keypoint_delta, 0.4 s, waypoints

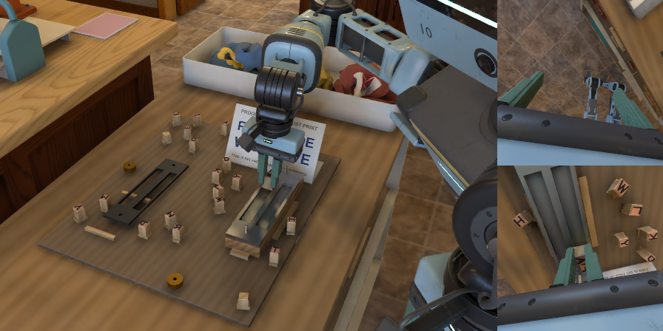R 51 667 863, -4 100 2, -90 -4 42, 15. L 166 408 233, 0 100 0, -23 0 97, 110. Base. Camera 737, 1 59 81, 100 -2 0

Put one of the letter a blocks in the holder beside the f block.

R495506506505499498514502494 L500500500500500501500500501 B500500500
